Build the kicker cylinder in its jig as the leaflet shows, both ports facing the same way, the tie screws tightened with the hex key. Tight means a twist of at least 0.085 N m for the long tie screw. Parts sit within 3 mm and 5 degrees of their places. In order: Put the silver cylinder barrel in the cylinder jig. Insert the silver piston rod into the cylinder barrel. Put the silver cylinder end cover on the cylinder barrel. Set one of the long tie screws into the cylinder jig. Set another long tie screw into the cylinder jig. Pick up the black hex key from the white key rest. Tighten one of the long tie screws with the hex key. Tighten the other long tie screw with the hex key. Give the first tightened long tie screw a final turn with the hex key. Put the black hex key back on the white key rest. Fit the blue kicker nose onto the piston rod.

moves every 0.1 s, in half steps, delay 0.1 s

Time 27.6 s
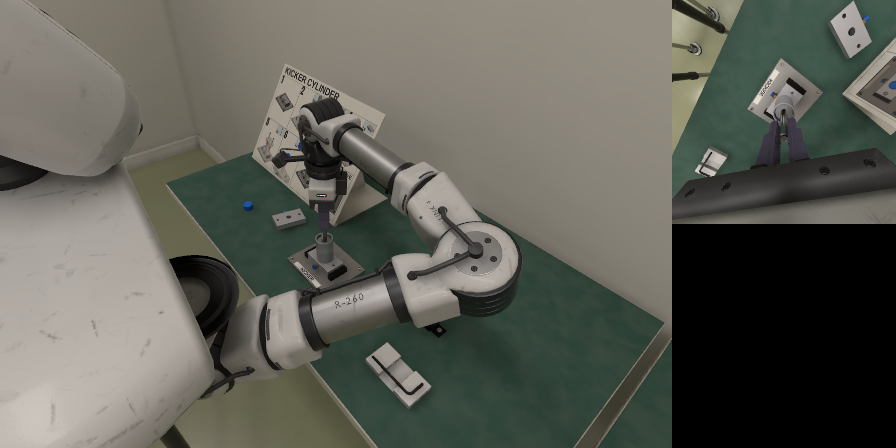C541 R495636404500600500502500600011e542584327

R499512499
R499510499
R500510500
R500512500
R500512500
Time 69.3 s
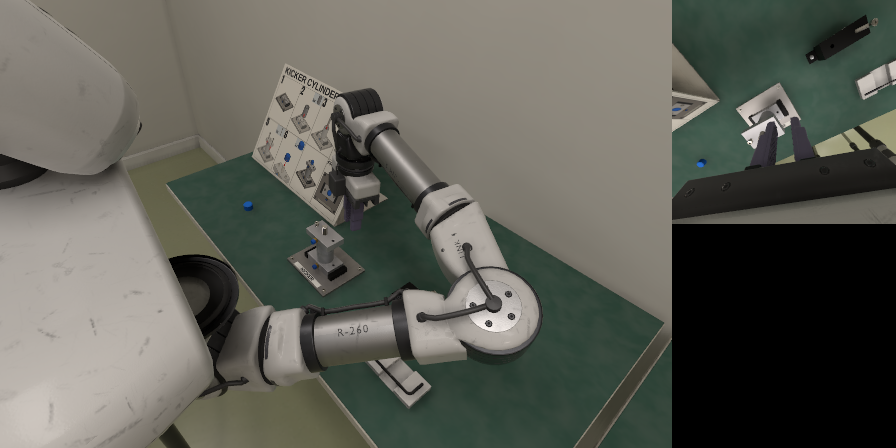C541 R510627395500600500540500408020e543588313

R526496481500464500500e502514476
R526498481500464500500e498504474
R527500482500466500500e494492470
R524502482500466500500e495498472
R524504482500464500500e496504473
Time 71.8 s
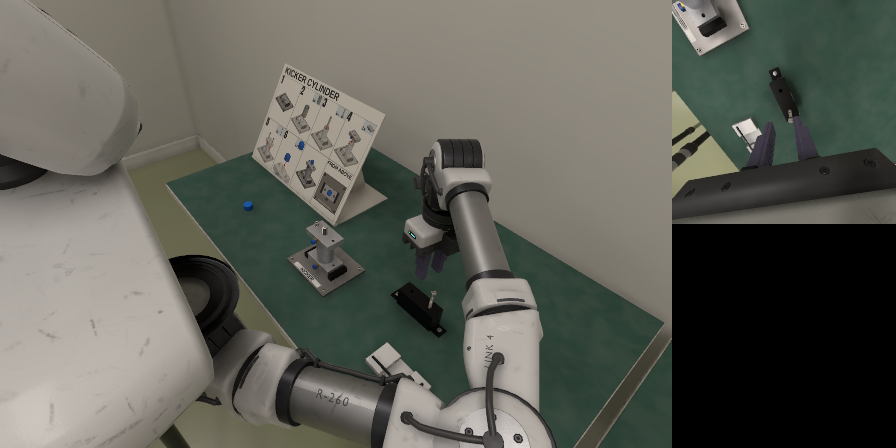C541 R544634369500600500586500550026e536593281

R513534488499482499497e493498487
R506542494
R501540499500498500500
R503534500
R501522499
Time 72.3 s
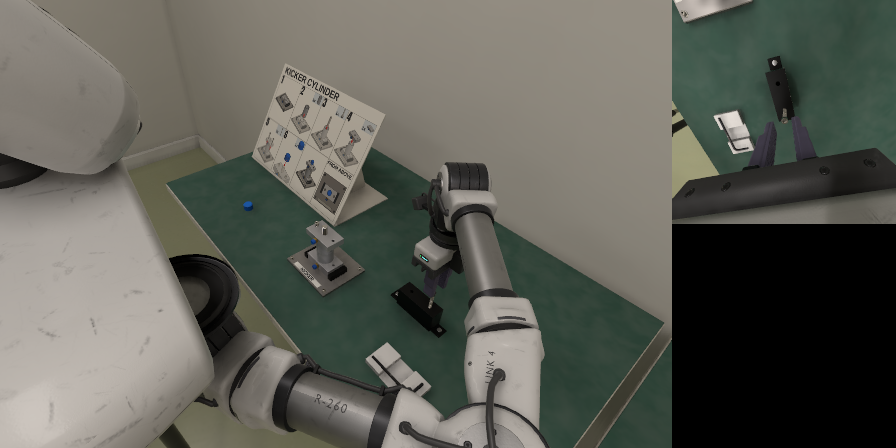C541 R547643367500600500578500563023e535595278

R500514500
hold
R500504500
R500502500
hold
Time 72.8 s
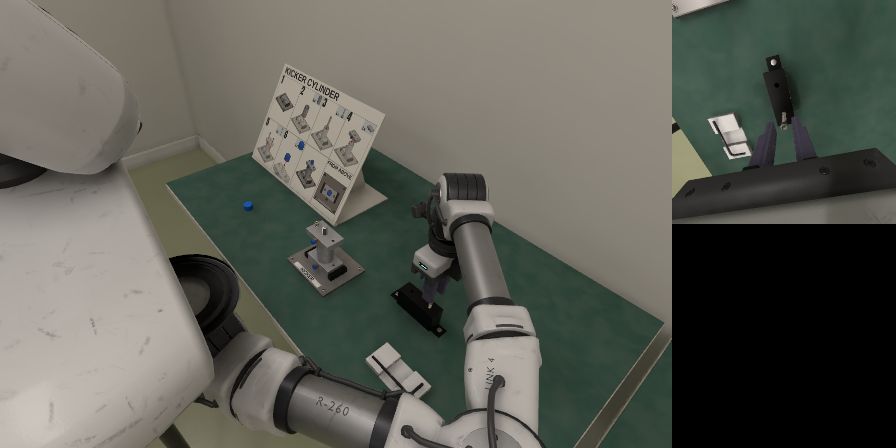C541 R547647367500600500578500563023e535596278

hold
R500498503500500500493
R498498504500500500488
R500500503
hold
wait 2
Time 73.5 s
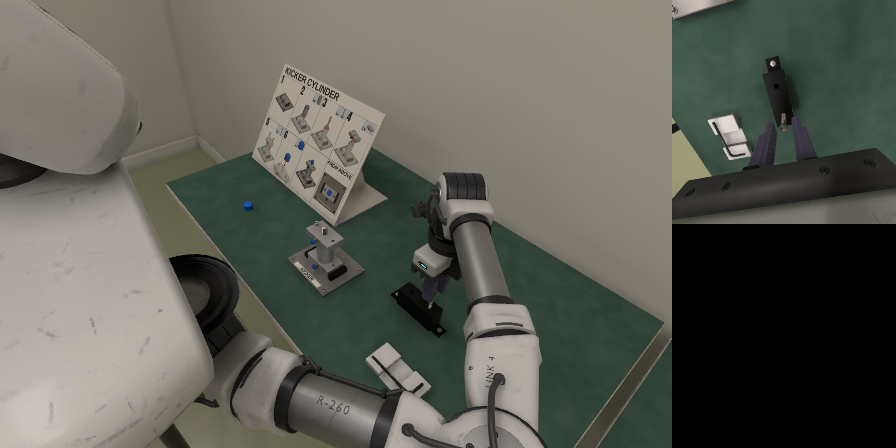C541 R547647368500600500578500563023e535596278

hold
hold
hold
R500500500500500500489
hold
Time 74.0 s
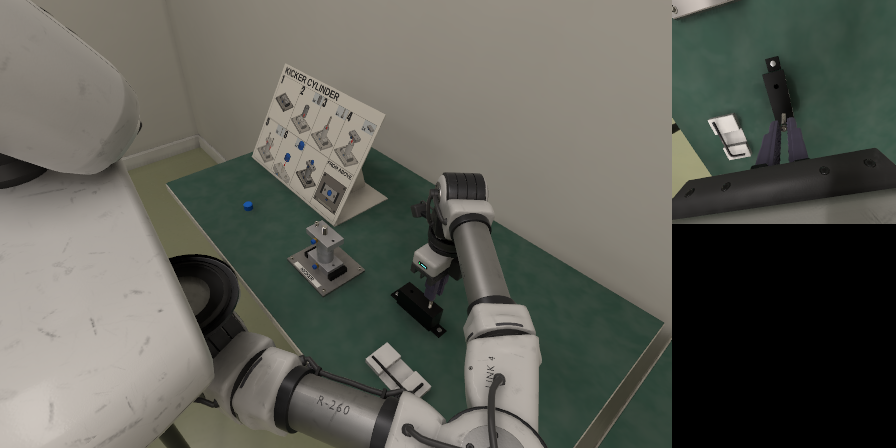C541 R547647368500600500578500563010e535596278

hold
hold
R500490500
R499476501
R499462501
R499452501
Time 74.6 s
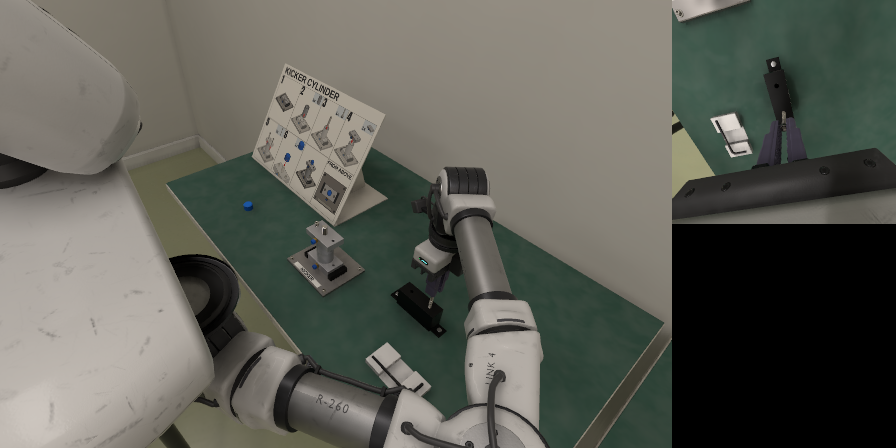C541 R547643368500600500578500563009e535595279

R500440500
R500434500
R496432504
R489436508
R476450515
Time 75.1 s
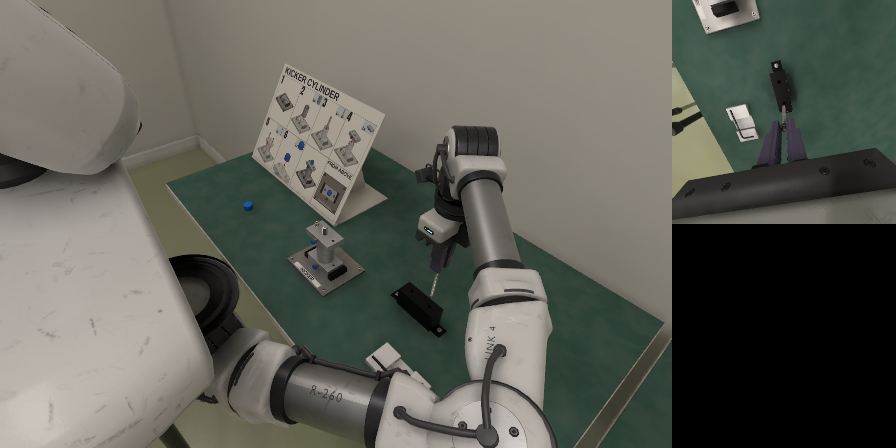C541 R546626368500600500578500563009e534587280

R463464525
R450476531
R443484536
R440486538
R440486538
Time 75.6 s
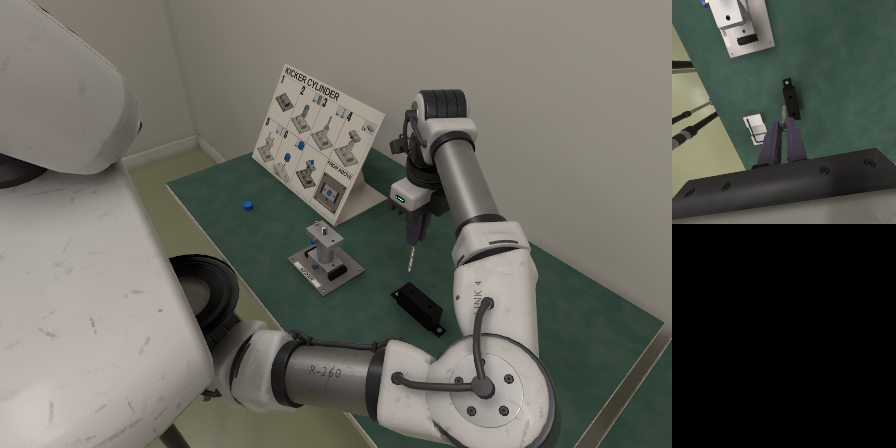C541 R534618376500600500578500563009e534580287

R440484538
R440484538
R440486536e503482544
R440486536e513502551
R440488538e513502557
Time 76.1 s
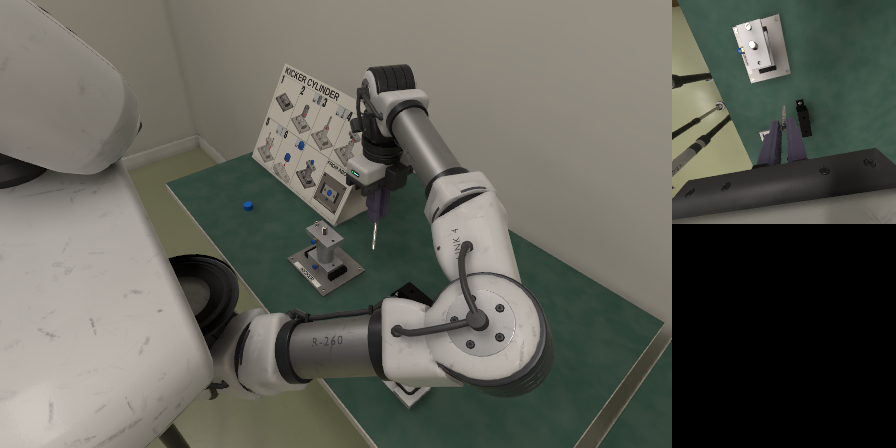C541 R518614386500600500578500563009e535574298

R441492540e506490555
R440496538e510502562
R441502537e511510564
R460514527e506506544
R477522516e502504523
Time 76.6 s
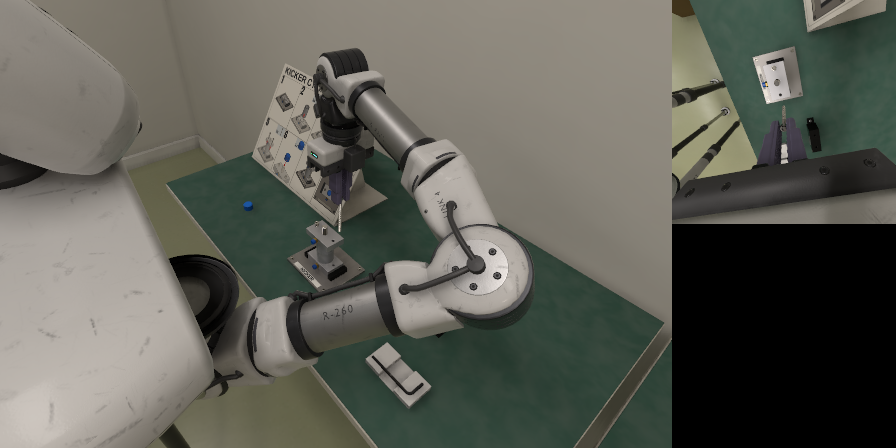C541 R502613397500600500578500563009e538574315

R490524507
R497524500
R500518500
R500512500
hold
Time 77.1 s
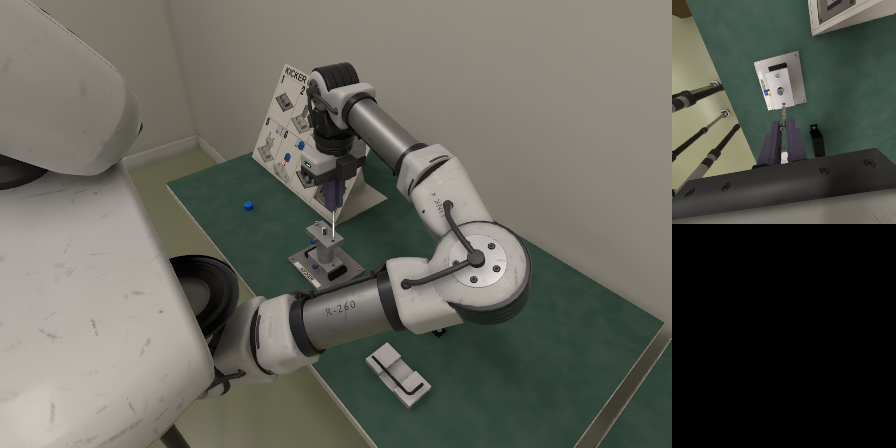C541 R500619398500600500578500563009e538576318

R500502500
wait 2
R500502500
R500504503501500499500
R498506504
R499506501
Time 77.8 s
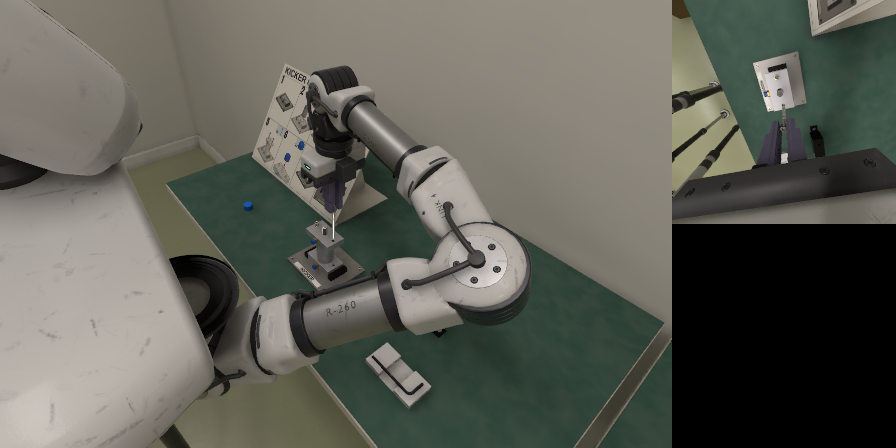C541 R500620398500600500578499563009e539576318

R500506500
R500506500
R500506500
R500504500
R501504501
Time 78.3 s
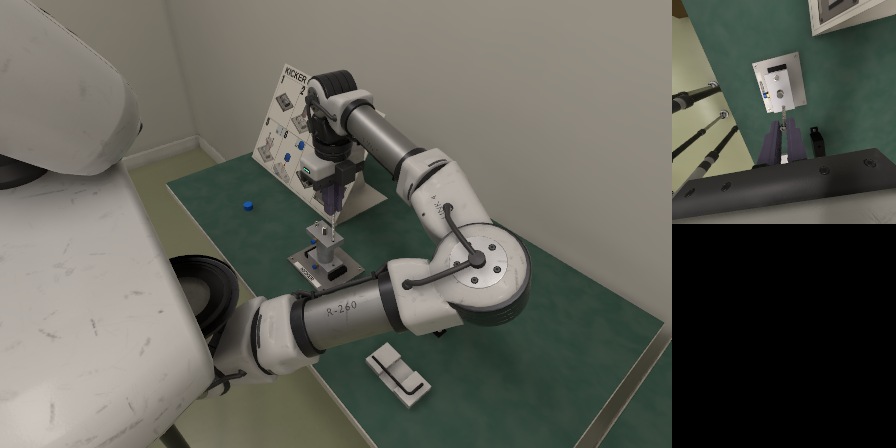C541 R499622398501600500578499563009e539577318

R501504501
R500504500
R500506500
R500508500
R500508500
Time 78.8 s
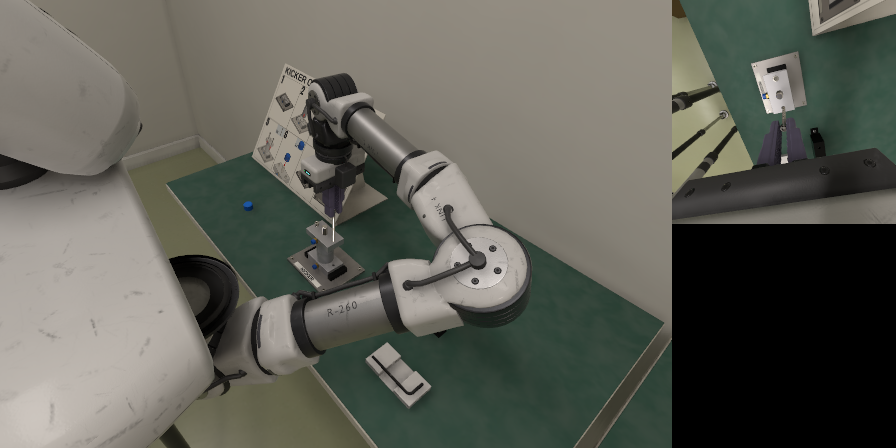C541 R500623399501600500578499563009e539577318

R500508500
R500510500
R500512500
R500512500
R499512499
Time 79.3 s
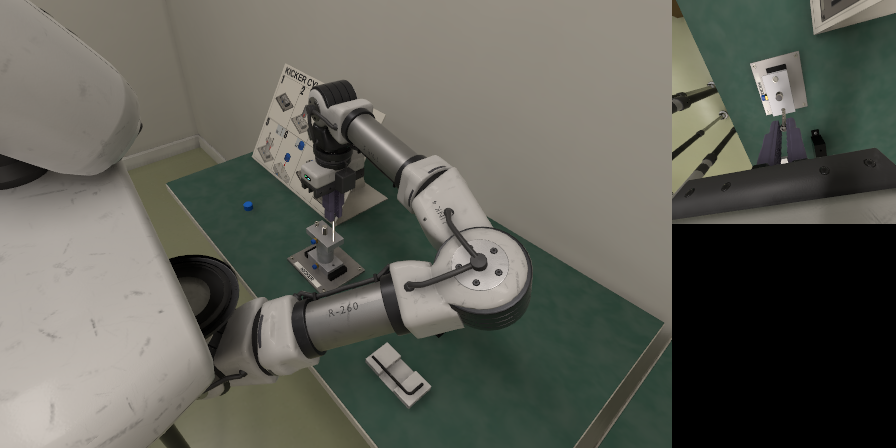C541 R500626399501600500578499563009e540578318

R499512499
R500512500
R501512501
R501510501
R500510500
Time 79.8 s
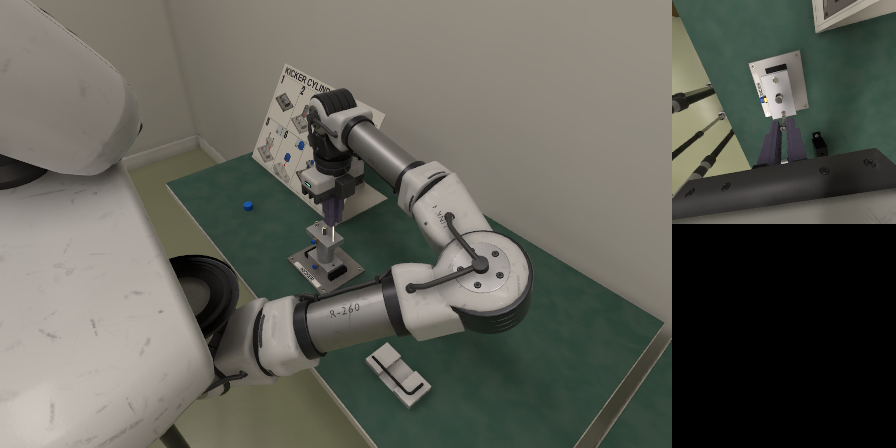C541 R500629399500600500578499563009e540580318

R500512500
R500512500
R499510501
R499510501
R500512500
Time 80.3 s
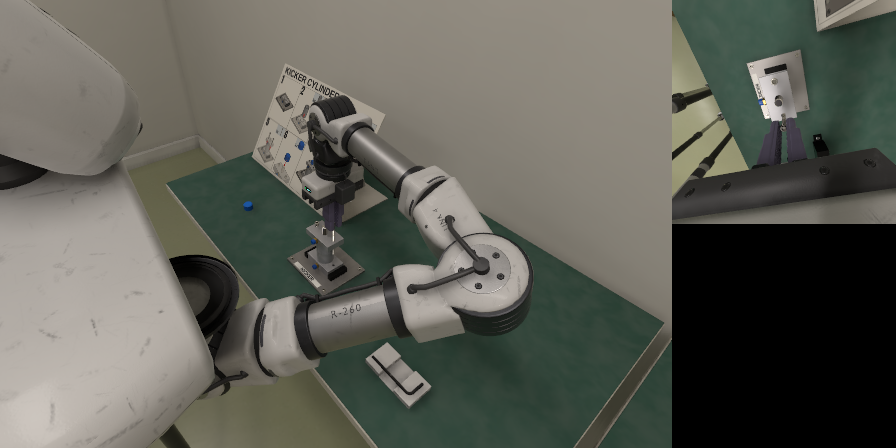C541 R500632399501600500578499563009e541581319

R500512500
R500510500
R500510500
R500510500
R500512500
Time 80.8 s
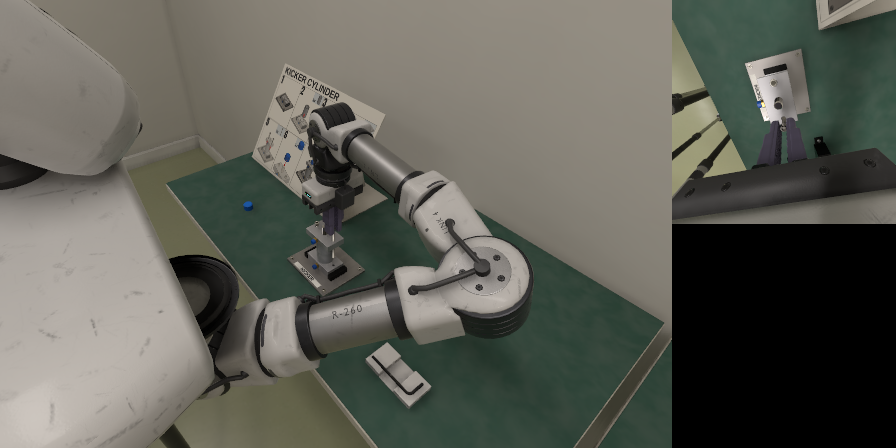C541 R500635399501600500578499563009e541582319

R500512500
R500512500
R501512499
R501510499
R500510500
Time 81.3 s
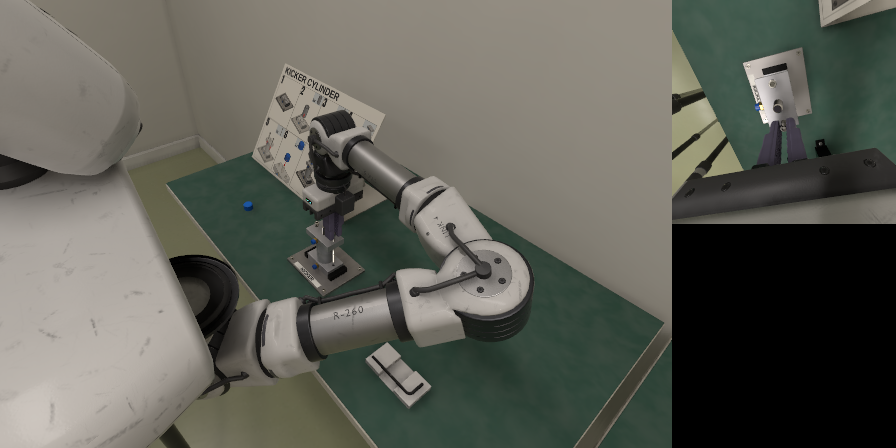C541 R500639399501600500578499563009e542583319

R500508500
R500506500
R500506500
hold
R500504500
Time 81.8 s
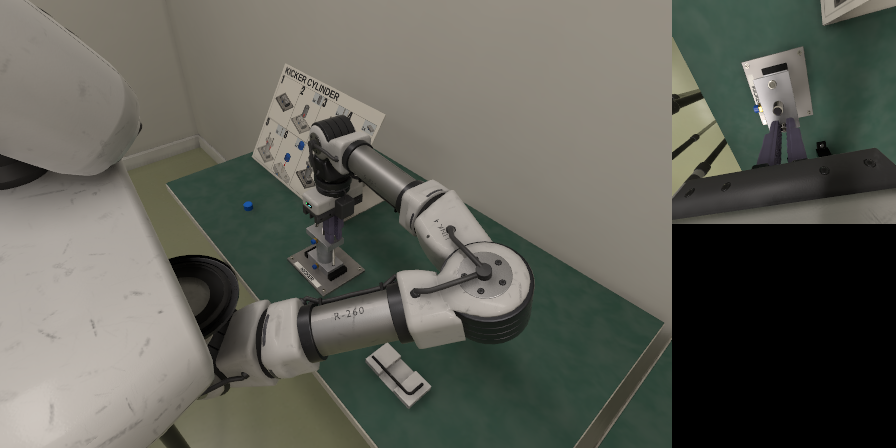C541 R500641398500600500578499563009e542584319

hold
R500504500
R500500500
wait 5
R501500501500516500500
R501502501500532500500
R501502501500538500500e501502501
R501500501500536500500e507520507
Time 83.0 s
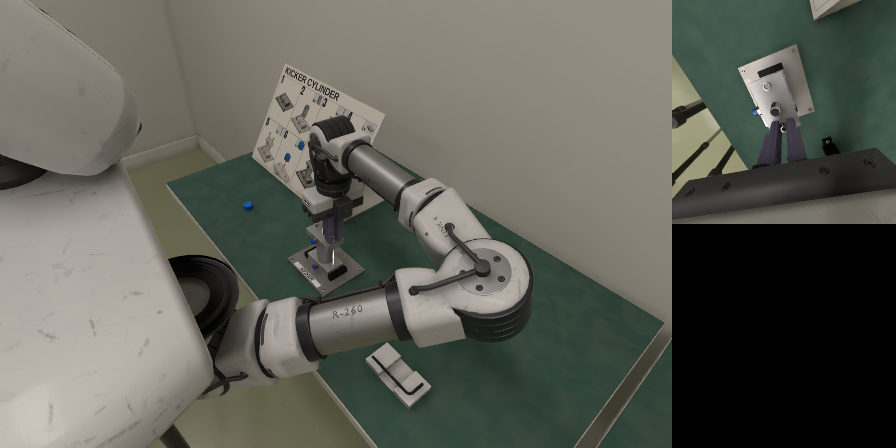C541 R500641398501600500586499550009e541583318

R501500501500536500500
R500500500501538499500
R500500500501538499500
R500500500500536500500e496492501
R500500500500536500500e501508507
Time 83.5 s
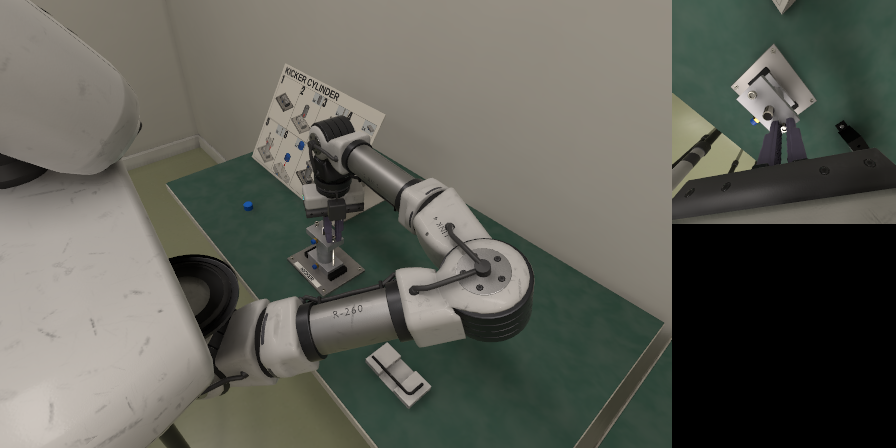C541 R500641398501600500598499518009e542583318

R499500501500536500500e507520507
R499500501500536500500
R499500501500536500500
R499502501500536500500
R499502501500536500500e497490500
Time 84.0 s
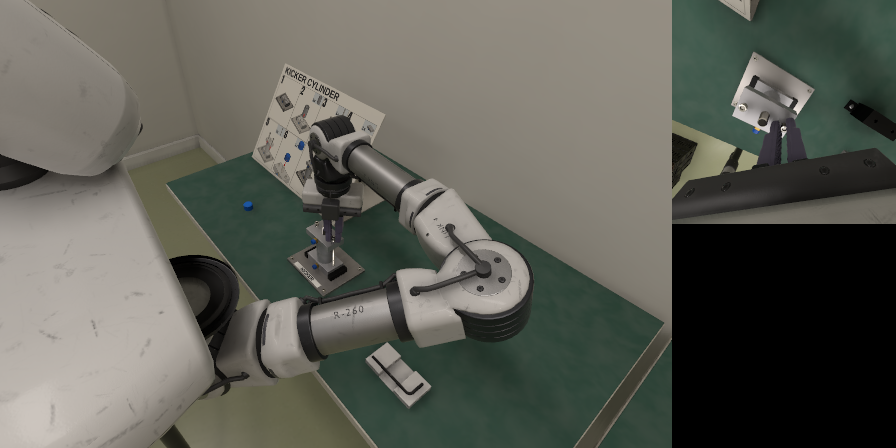C541 R500641398501600500599499483009e542584319

R499502501500536500500e503508503
R496500501500536500500e508520506
R496500501500538500500
R497500500501536501500
R499500501501536501500e497494497
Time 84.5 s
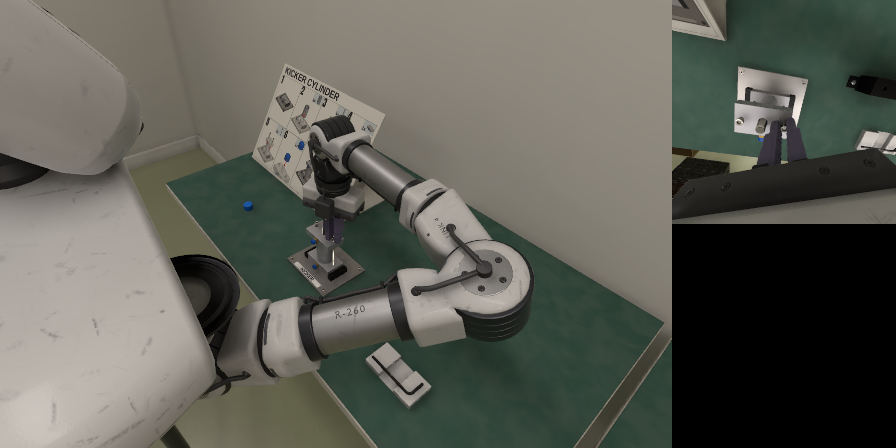C541 R500641398501600499587499450009e542584319

R497500503500536500500e503508506
R497500503500536500500e507520507
R497500503501536501500
R497500503501536501500
R499500501500536500500
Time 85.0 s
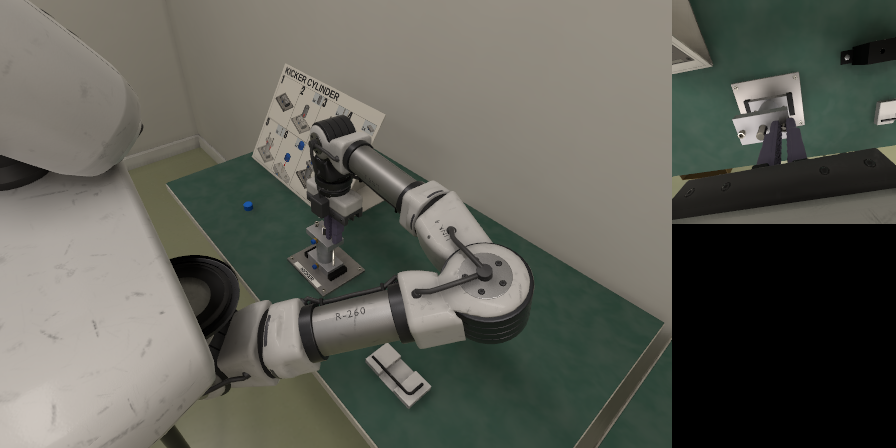C541 R500641398501600499565499424009e542585319

R499500501500538500500e499492496
R499500501501538501500e503510503
R497502503501536501500e507520504
R497502503500536500500
R497500503500536500500
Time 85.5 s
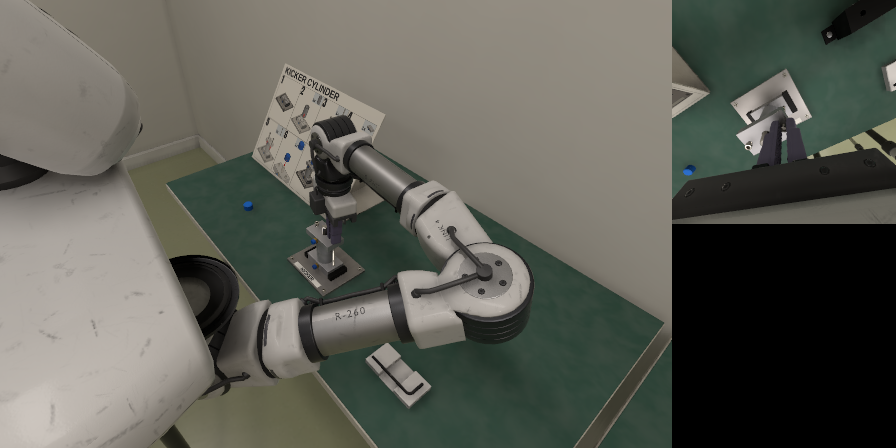C541 R500641398501600499534499406009e542585319

R497500503501536501500e497492497
R497500503501536501500
R497500503501536501500e503508500
R497500503501536501500e507522504
R497500503501536501500
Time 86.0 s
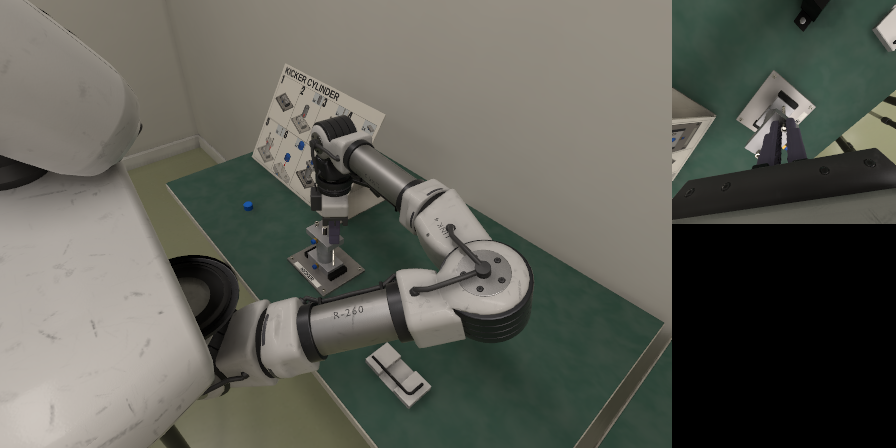C541 R500641398500600499500499400009e542584319

R497500503500536500500
R497500503500536500500e497490500
R497500503501536501500
R496500501501536501500
R497500503503536500500
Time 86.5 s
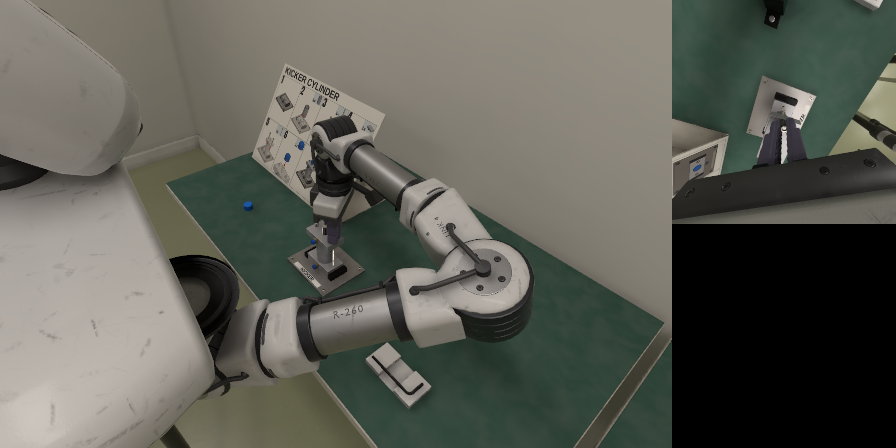C541 R500641398500600499466499406009e542583318

R496500504501534501500
R497500503500522500500
hold
hold
R497500503501500501515
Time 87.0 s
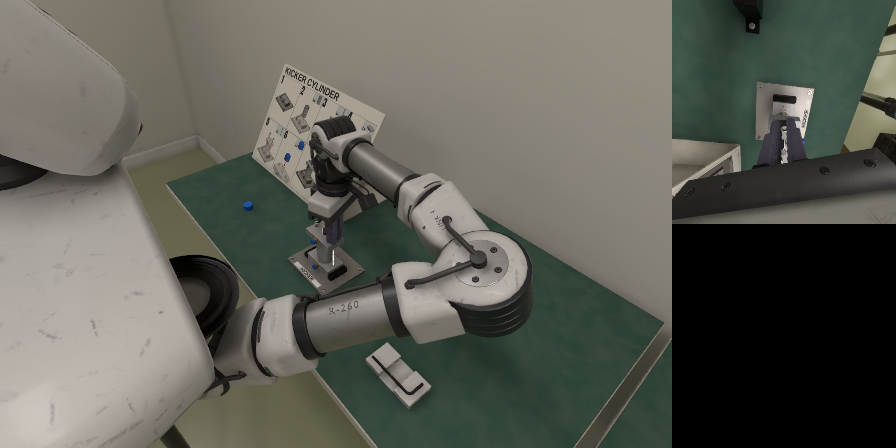C541 R500641398500600499448499415009e540579318

R499498501501500501511
hold
hold
hold
hold
hold
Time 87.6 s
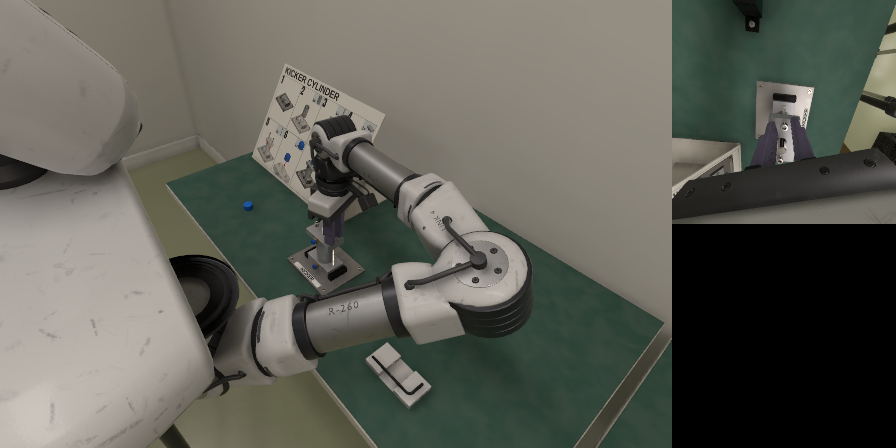C541 R500640398500600499448499415020e540579317

R500488500
R500472500
R499456499
R500448497500498500500
R504452493500490500500e497496491
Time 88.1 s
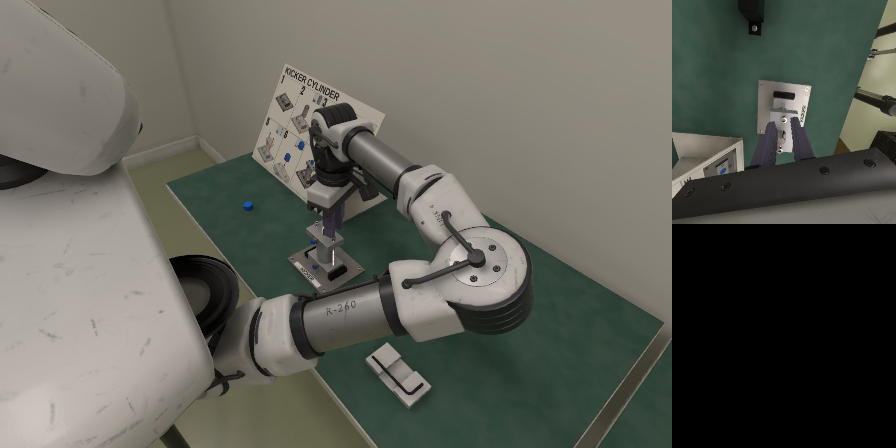C541 R500633398500600499448499415020e539577317

R506464489500480500500
R509482483500472500500
R512496478500466500500
R513502473500464500500
R513502473500464500500
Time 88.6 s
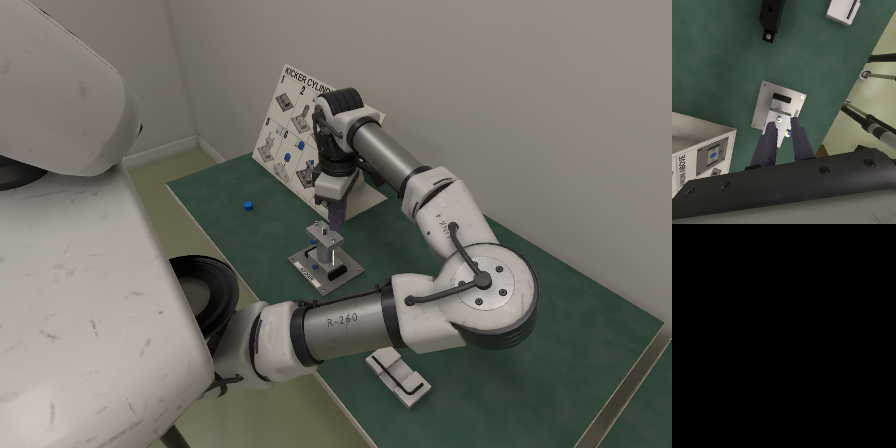C541 R502627393500600500470500405020e540579313

R515500475500464500500
R515500475500464500500
R513500473500466500500
R513500473500466500500
R515500475499464499500e501512475
